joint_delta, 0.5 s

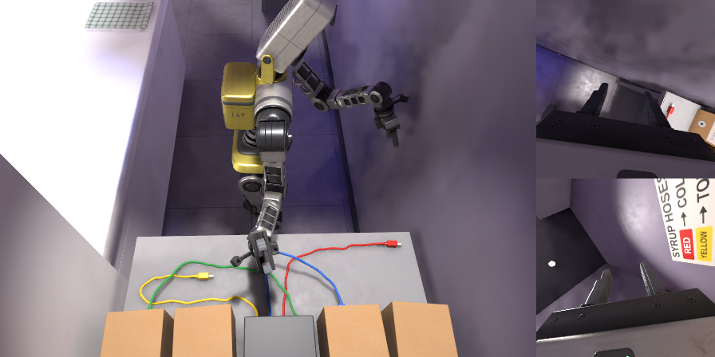R joints 4 -3 99 119 -25 35 -49, 42 -606 362, 10 -56 82, 26 -79 -56, 50. L joints 41 -10 -33 95 13 -106 57, 500 -43 180, 41 -24 -88, 19 -92 33, 60. Torso joints 484. Base. Camera 56 -951 1272, -1 55 -84, 100 3 1

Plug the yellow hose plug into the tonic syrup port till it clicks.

R478502469578460186524500 L500500500501500500500500 B500500500
